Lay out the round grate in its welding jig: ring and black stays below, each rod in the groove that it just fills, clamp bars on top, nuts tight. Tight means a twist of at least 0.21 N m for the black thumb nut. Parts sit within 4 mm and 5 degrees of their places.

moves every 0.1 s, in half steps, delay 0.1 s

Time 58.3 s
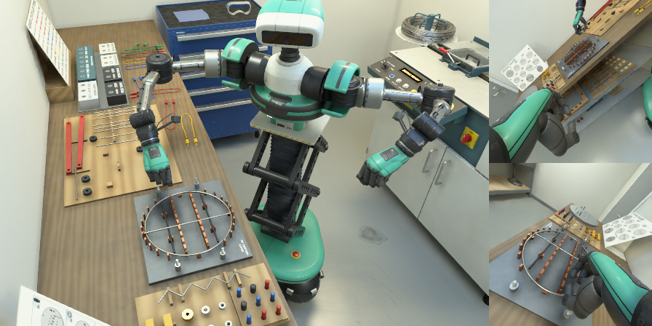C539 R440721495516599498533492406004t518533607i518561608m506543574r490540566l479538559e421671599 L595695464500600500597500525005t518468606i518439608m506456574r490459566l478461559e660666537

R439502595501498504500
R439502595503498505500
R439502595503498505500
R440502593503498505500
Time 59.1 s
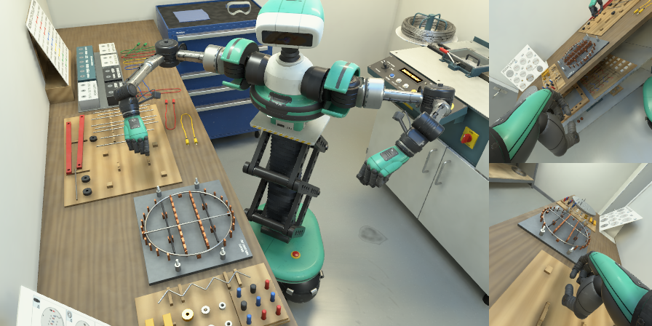C539 R412721538508600499534496406004t518533607i518561608m506543574r490540566l479538559e425671639 L595695464500600500597500525005t518468606i518439608m506456574r490459566l478461559e660666537

R440502593503500505500
R440502593501500504500e522502548
R440502593501498504500e523504544
R440504591501498506500e520504537
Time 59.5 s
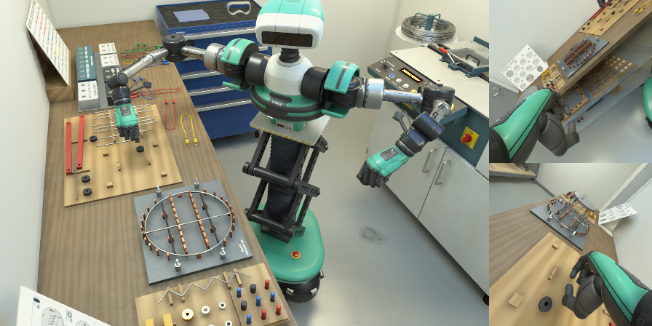C539 R400722555505600499535497406004t518533607i518561608m506543574r490540566l479538559e429671647 L595695464500600500597500525005t518468606i518439608m506456574r490459566l478461559e660667537

R443512585501500506500e518500531
R449524579503500505500e513502522
R464528559
R475526537501500502500
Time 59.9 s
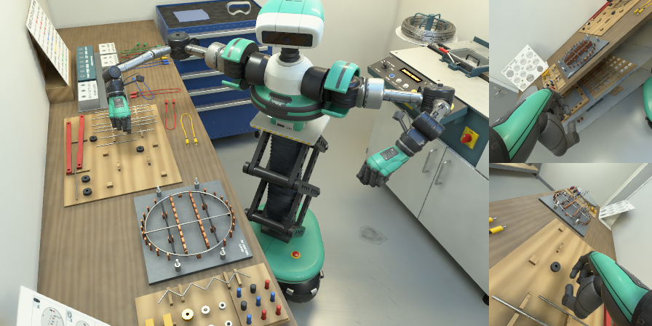C539 R389725573501600500535499406004t518533607i518561608m506543574r490540566l479538559e433672654 L596695464500600499597501525005t518468606i518439608m506456574r490459566l478461559e660666537

R485518521
R491510514
R496506509
R497504505
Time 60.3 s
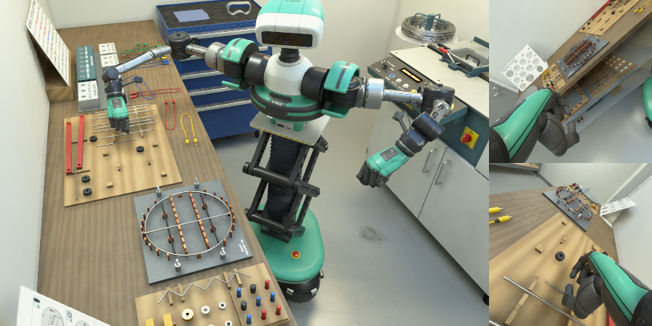C539 R386729578500600500535500406004t518533607i518561608m506543574r490540566l479538559e434672655 L595695464500600500597500525005t518468606i518439608m506456574r490459566l478461559e660666537

hold
hold
hold
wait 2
R499506512509502496500
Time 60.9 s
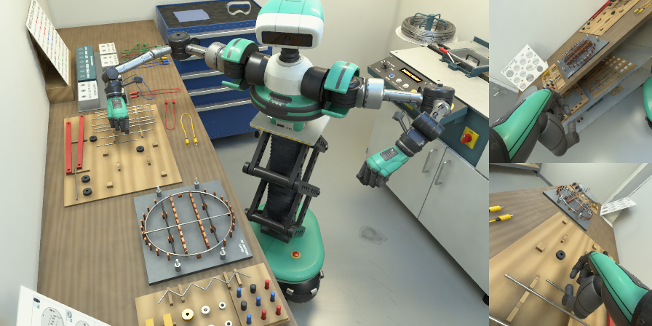C539 R385729578500600500535500406004t518533607i518561608m506543574r490540566l479538559e434672655 L595695464500600500597500525005t518468606i518439608m506456574r490459566l478461559e660666537

R496514526518504492500
R494522536525504487500
R495528540530504484500
R495536530528504486500
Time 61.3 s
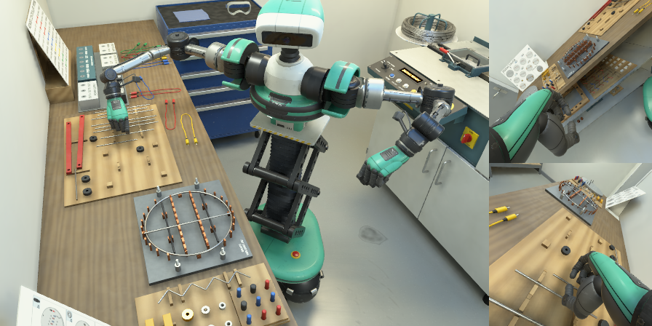C539 R385732583506599511534509406004t518533607i518561608m506543574r490540566l479538559e433672653 L595695464500600499597500525005t518468606i518439608m506456574r490459566l478461559e660666537

R496536516521504490500
R499530506511502496500
R500520502504500499500
R500510500
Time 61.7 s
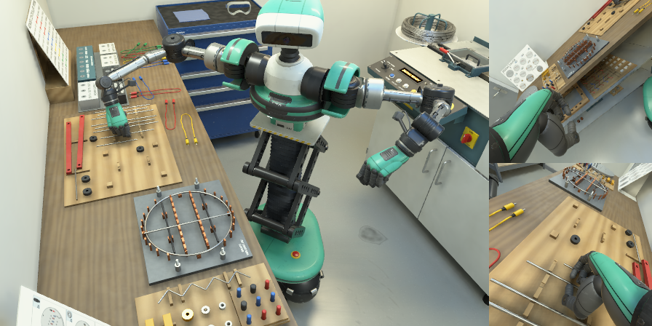C539 R385739588514596526532520408004t518533607i518561608m506543574r490540566l479538559e430672648 L595695464500600500597500525005t518468606i518439608m506456574r490459566l478461559e660666537

R500506500
hold
hold
Rt500502500i501497500
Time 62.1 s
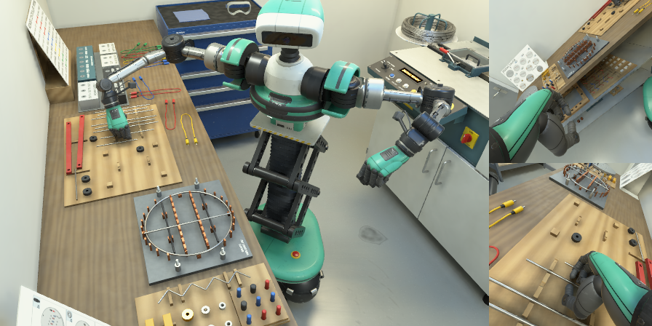C539 R385741588514595527533521408004t518533607i518561608m506543574r490540566l479538559e429672648 L595695464500600499597500525005t518468606i518439608m506456574r490459566l478461559e660666537

Rt500505500i501495500
hold
Ri500495500
Ri500495500
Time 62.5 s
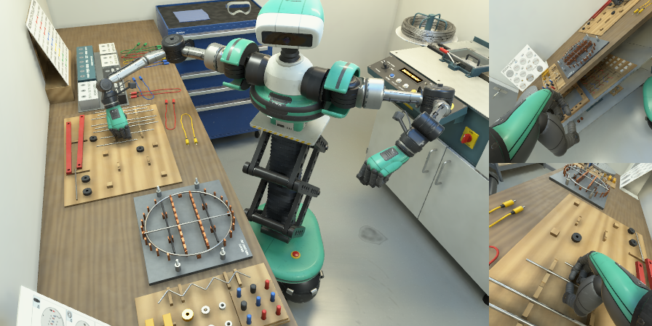C539 R385741588514595526533521408000t518537607i519557608m506543574r490540566l479538559e429672648 L595695464500600500597500525005t518468606i518439608m506456574r490459566l478461559e660666537

Ri500495500
Rt500499500i500499500
Rt500500498i500498498m500500499l500501500
Rt500502497i501497497m500500497r500501498l501501498
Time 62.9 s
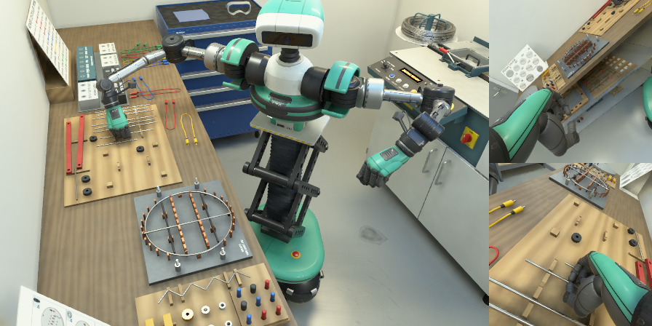C539 R385741588514595526533521408000t518537607i519553609m506543574r490540566l479538559e429672648 L595695464500600500597500525005t518468606i518439608m506456574r490459566l478461559e660666537

Rt500502498r500500497
Rt500503499i501496498m500500497l501500497
Rm500500497r500500497
Rm500500497r500500497l500500498
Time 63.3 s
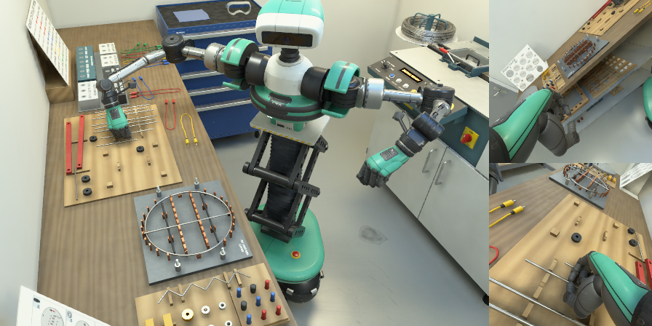C539 R385741588514595526533521408000t518537605i519553607m507543571r490540563l479539557e429672648 L595695464500600500597500525005t518468606i518439608m506456574r490459566l478461559e660666537

Rm500500497l500500498
R501490502m500500497r500500497l500500498
R501474502m500500497l500501498
R500452500
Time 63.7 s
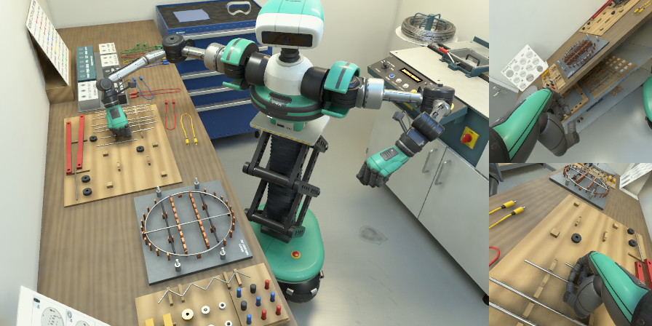C539 R385739588514595527533521408000t518537606i519552608m507543567r490540560l479539554e429672648 L595695464500600500597500525005t518468606i518439608m506456574r490459566l478461559e660666537

R500436500i500496498m500501498r500501498l500501498
R500438500
R500450500
R500472500m500501499r499501499l500501499
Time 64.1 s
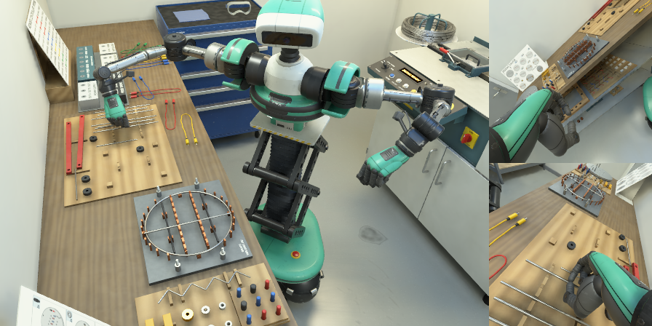C539 R385726588514596526532521408000t518537606i519552608m507544565r491541557l479541552e430671650 L596695464500600500597500525005t518468606i518439608m506456574r490459566l478461559e660666537

hold
hold
Rt501504498r500502499
hold
hold
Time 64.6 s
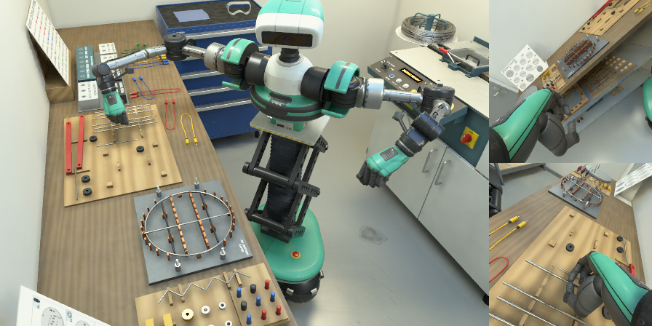C539 R384725588514595526533521408000t518537606i519552608m507545564r490542557l478542551e430671650 L595695464500600500597500525005t518468606i518439608m506456574r490459566l478461559e660666537

hold
R500500498
hold
hold
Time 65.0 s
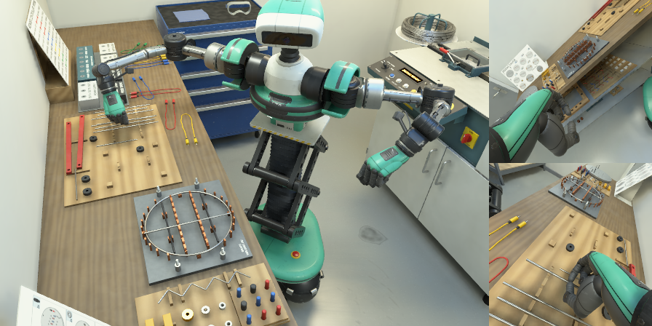C539 R385725588514595526533521408000t518537606i519552608m507545564r490543556l478542551e430671650 L595695464500600500597500525005t518468606i518439608m506456574r490459566l478461559e660666537

hold
B499499505
B496498518
B491495535
L501498502500500500500 B487493550
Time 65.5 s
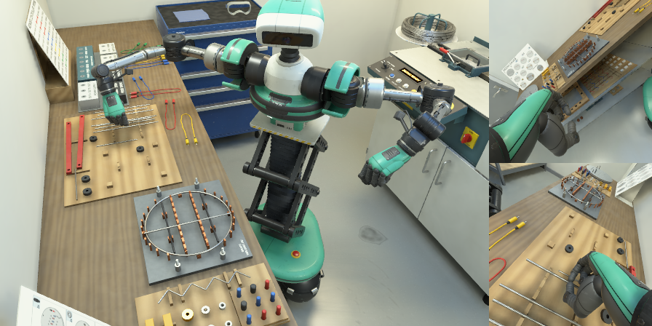C539 R385725585513595527535521409000t518537606i519552608m507545564r490543556l478542551e429671648 L598695465500600500596500527005t518468606i518439608m506456574r490459566l478461559e661666540

B485492559
B485491562
L500500500 B486491558
B489493548
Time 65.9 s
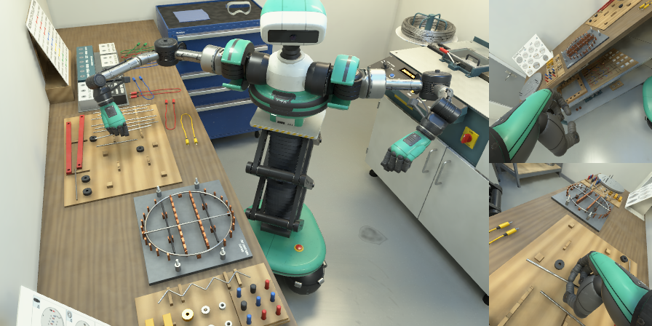C539 R389725563508595529551521417000t518537606i519552608m507545564r490543556l478542551e420671631 L621695485500600500590500544005t518468606i518439608m506456574r490459566l478461559e670666573

B493496532
hold
hold
hold
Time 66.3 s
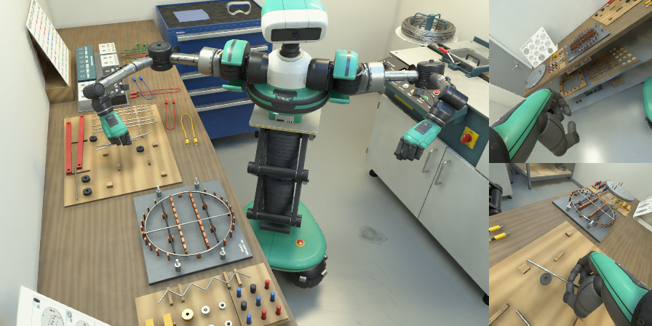C539 R392725554506595529557521421000t518537606i519552608m507545564r490543556l478542551e418671626 L629695494500600499586500551005t518468606i518439608m506456574r490459566l478461559e671666582

hold
hold
R505488495
R512478482498502500500
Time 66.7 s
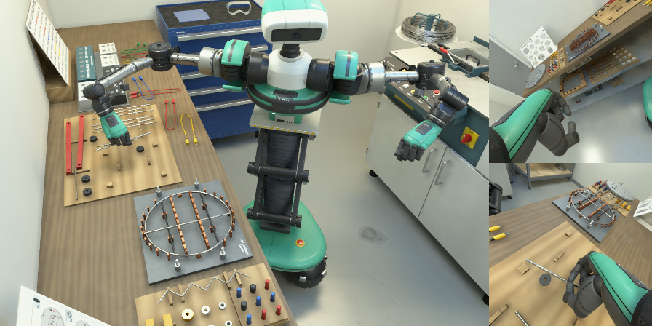C539 R392725554506595529557521421000t518537606i519552608m507545564r490543556l478542551e418671626 L629695494500600500586500551005t518468606i518439608m506456574r490459566l478461559e671666582

R531480456497504497500
R549490431495506497500
R558496417495506497500
R561498414493506496500
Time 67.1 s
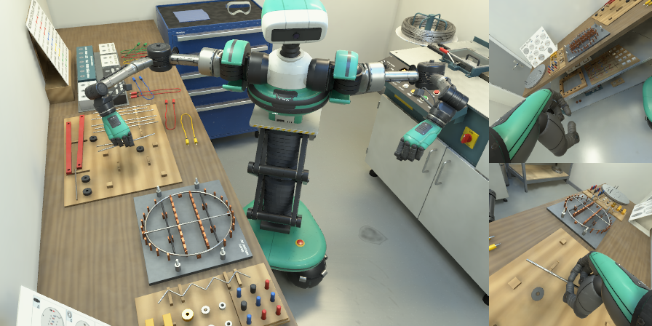C539 R398722545508596527555518419000t518537606i519552608m507545564r490543556l478542551e418671623 L629695494500600500586500551005t518468606i518439608m506456574r490459566l478461559e671666582

R562498412493506494500
R561498414493506496500
R561498414493508496500
R561498414493508496500
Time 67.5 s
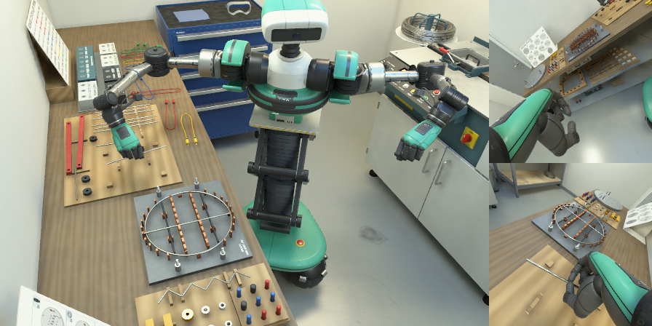C539 R413722524512597522552512415000t518537606i519552608m507545564r490543556l478542551e416672610 L629695494500600500586500551005t518468606i518439608m506456574r490459566l478461559e671666582

R562498412493508496500
R562498412493506496500
R561500414491506496500e506500440
R561500414490508498500e508498438
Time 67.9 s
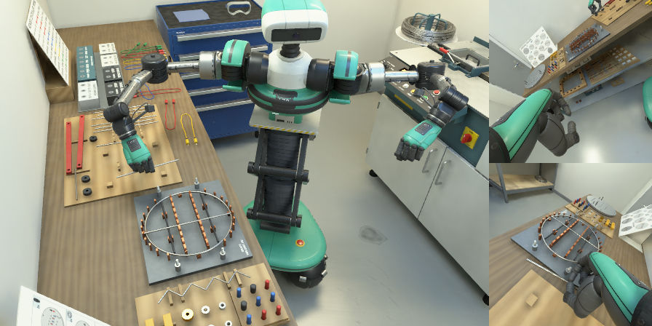C539 R425722507516597518548508413000t518537606i519552608m507545564r490543556l478542551e417673601 L629695494500600500586500551005t518468606i518439608m506456574r490459566l478461559e671666582

R559498413492508498500e513500435
R561498414493506496500e517504434
R562498412492506498500e522502433
R561500414492508498500
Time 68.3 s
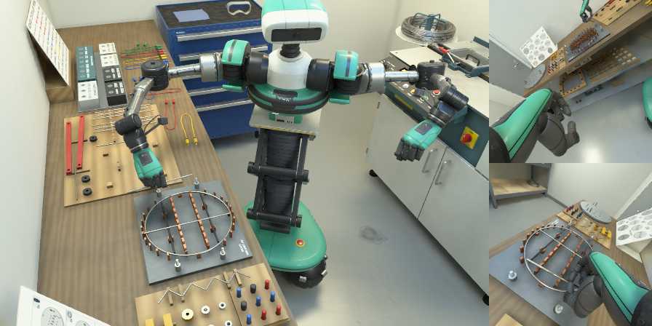C539 R440722486520597511544501410000t518537606i519552608m507545564r490543556l478542551e421673582 L629695494500600500586500551005t518468606i518439608m506456574r490459566l478461559e671667582

R559498413492508498500
R559498413490508498500
R562504412490506498500
R559510413492506498500
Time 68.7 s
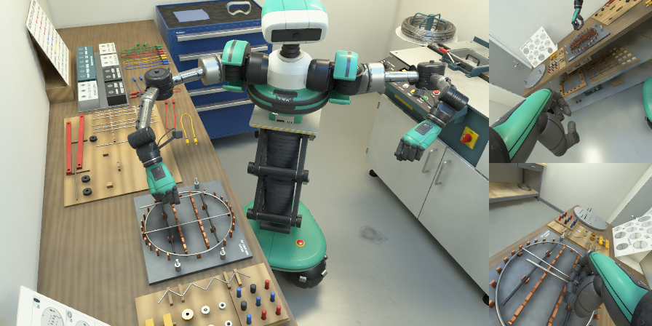C539 R453722466522597505539496408000t518537606i519552608m507545564r490543556l478542551e429675567 L629695494500600500586500551005t518468606i518439608m506456574r490459566l478461559e671667582

R553522420492508498500e550508436
R547532431492508498500
R534534450
R519528470496504501500
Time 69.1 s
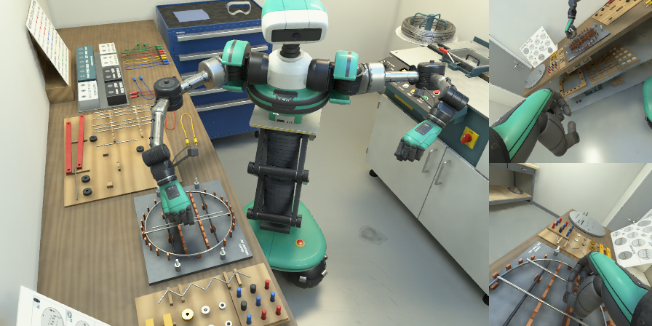C539 R465727450524597500535491407000t518537606i519552608m507545564r490543556l478542551e439677555 L629695494500600500586500551005t518468606i518439608m506456574r490459566l478461559e671667582

R508518481
R505512489496502499500
R504508493498500500500
R503504497
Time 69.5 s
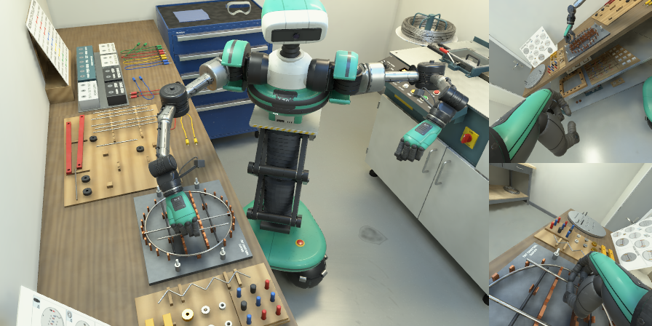C539 R467731447524597498533490406000t518537606i519552608m507545564r490543556l478542551e441679553 L629695494500600500586500551005t518468606i518439608m506456574r490459566l478461559e671667582

R502500499
R500500500
hold
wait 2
R500508492
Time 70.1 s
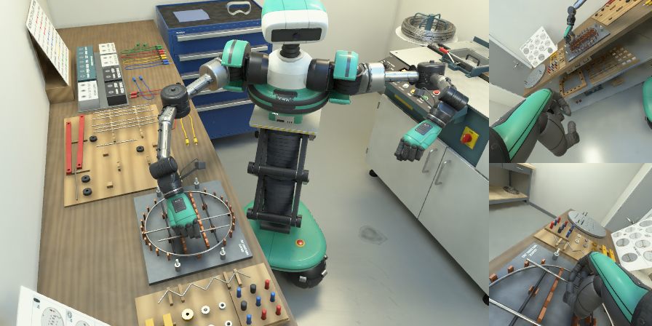C539 R468731446524597498533490406000t518537606i519552608m507545564r490543556l478542551e442679552 L629695494500600500586500551005t518468606i518439608m506456574r490459566l478461559e671667582

R499516485500498500500
R501522488500496500500
R501524496
R500520500
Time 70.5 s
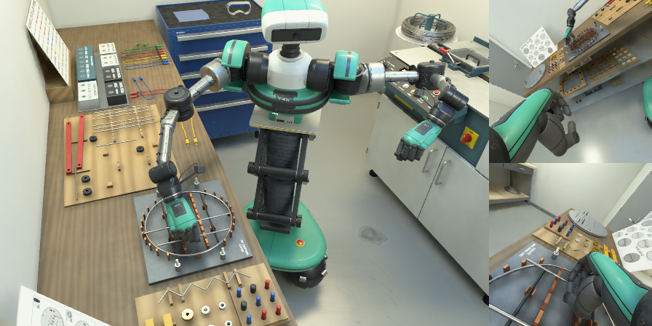C539 R468734444524597498535490407000t518537606i519552608m507545564r490543556l478542551e446681550 L629695494500600500586500551005t518468606i518439608m506456574r490459566l478461559e671667582

R498512500
R500506500
R502504500t500503499
Rt500501500i500499500
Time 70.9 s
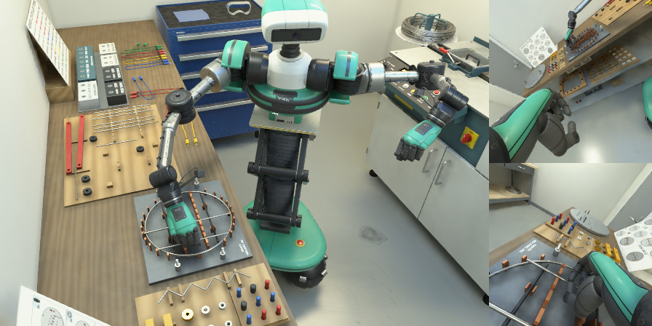C539 R468738444524597498535489407000t518537606i519552608m507545564r490543556l478542551e447683549 L629695494500600500586500551005t518468606i518439608m506456574r490459566l478461559e671667582

Rt500499500i500501500
Rt500498500i500502500
R498500501t500497500i500503500
Rt500495500i499507500m500500502r500499502l500499501
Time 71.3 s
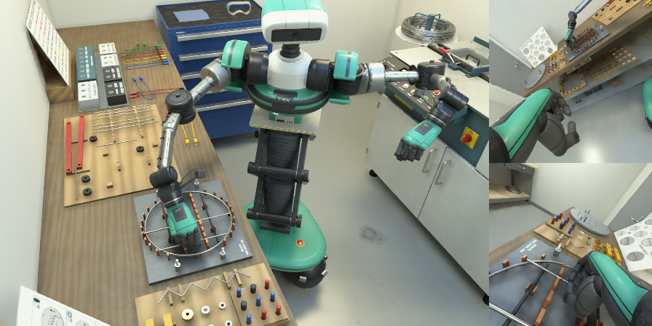C539 R468738444524597498535489407000t518537606i519553608m507545564r490543556l478542551e447683549 L629695494500600500586500551005t518468606i518439608m506456574r490459566l478461559e671667582

R500500500t500497500i499507500m500499505r500497503
Rt500499500m500500506r500498506l501498505
Rm500500506r500500504l501499503
Rm500500502r500500504
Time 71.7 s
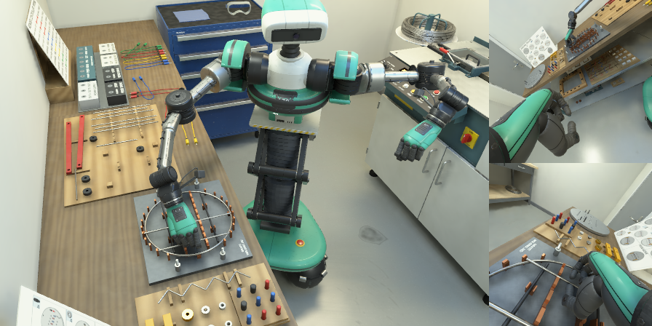C539 R468738444524597498535489407004t518533606i518561608m507545569r490540560l478540554e447683549 L629695494500600500586500551005t518468606i518439608m506456574r490459566l478461559e671667582

Rm500500502l500500502
Rm500500502r500500502
Rr500500502
R500496500r500500502l500500502
R500484500m500499501r500500502
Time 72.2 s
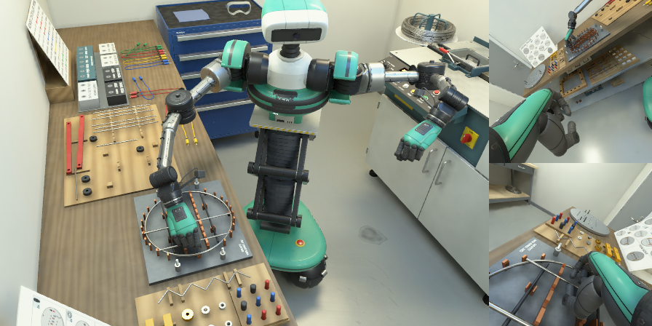C539 R468738444524597498535489407004t518533606i518561608m507544573r490541564l478539557e447683549 L629695494500600500586500551005t518468606i518439608m506456574r490459566l478461559e671667582

R499466504l500500502
R493440513m500499501r500500501
R483422527500500502500e459456527
R469436552501500504500
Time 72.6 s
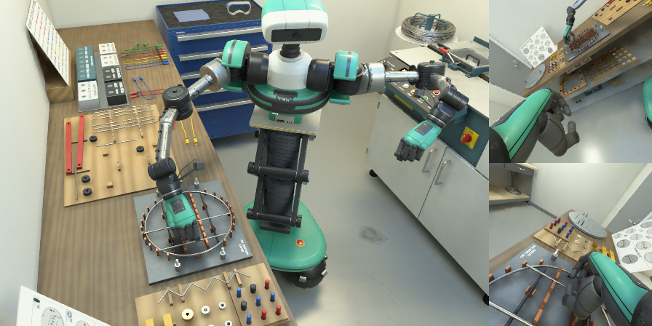C539 R466727446523597498535489407004t518533606i518561608m507543574r490541566l478539559e441677553 L629695494500600500586500551005t518468606i518439608m506456574r490459566l478461559e671667582

R455464578501500504500
R446488592501500504500
R443496594
R445502594501498502500
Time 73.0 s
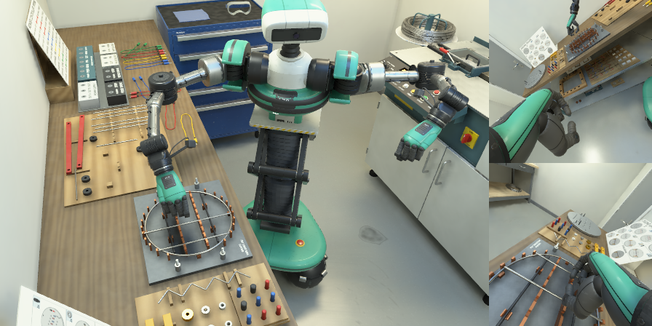C539 R455722464520598497535490407004t518533606i518561608m507543574r490541566l478539559e426674570 L629695494500600500586500551005t518468606i518439608m506456574r490459566l478461559e671666582

R445502594501498504500
R445500594503500505500e464490594
R445500594503500505500e471490590
R445500594e479494592
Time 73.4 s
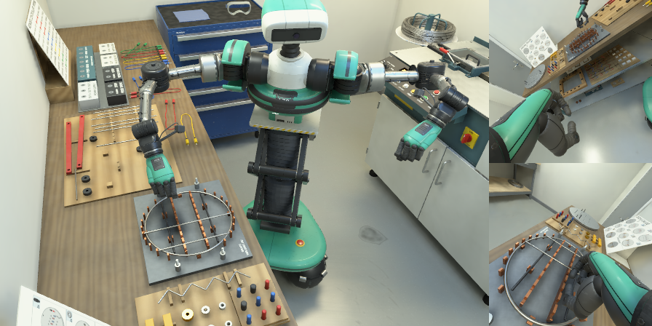C539 R445722482516599498535492407004t518533606i518561608m507543574r490541566l478539559e420673586 L629695494500600500586500551005t518468606i518439608m506456574r490459566l478461559e671666582

R443502594501498502500
R443500594501498504500
R445504596503500505500
R445500594
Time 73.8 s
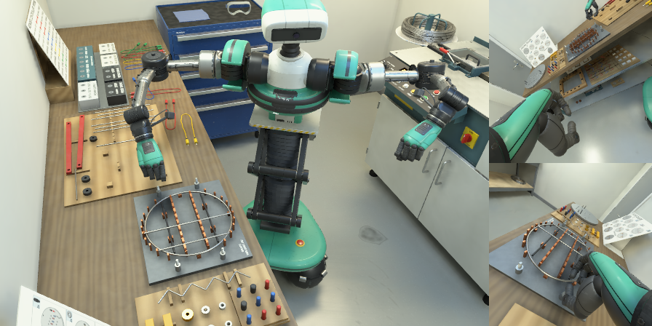C539 R432722504513599498535493407004t518533606i518561608m507543574r490541566l478539559e416672611 L629695494500600500586500551005t518468606i518439608m506456574r490459566l478461559e671666582

R443500594501500504500
R443500594501498504500
R443500594503498505500
R443500594e522504575
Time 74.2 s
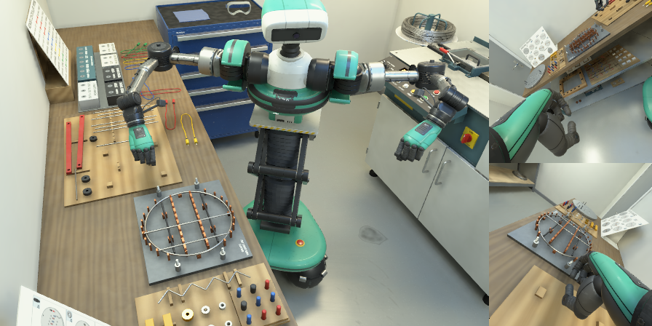C539 R420722524510599498536495407004t518533606i518561608m507543574r490541566l478539559e419670629 L629695494500600500586500551005t518468606i518439608m506456574r490459566l478461559e671666582

R443500594501500502500e526504572
R443500594501500504500e529502568
R443502594503500505500
R446500592503500505500
